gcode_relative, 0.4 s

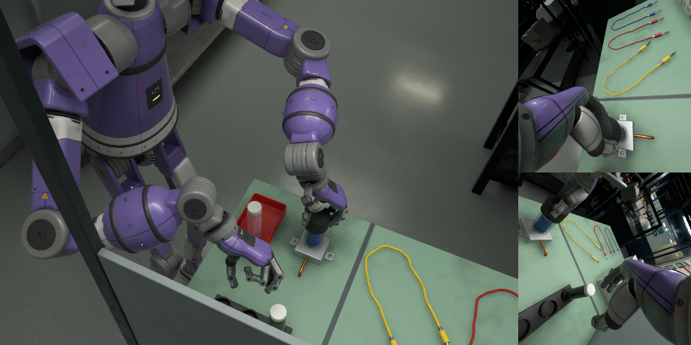R 497 -229 213, 21 -34 -91, 86 51 0, 53, tips 15 12 124, 24 81 126, 6 81 125, -10 40 66. L 511 25 145, -19 -17 -97, -70 -67 26, 51, tips 18 -14 124, 21 -78 125, 4 -81 125, -13 -75 122. Base. Camera 771 -612 1137, -36 53 -77, 82 58 1

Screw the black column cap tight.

T1 G91 G1 X0.0 Y0.0 Z0.0 A0.0 B0.0 C0.0 S53.6
T2 G91 G1 X-4.7 Y-2.6 Z-0.4 A-0.1 B-0.4 C-51.3 S35.6
T2 M100 (ring) 1.0 3.1 -0.9
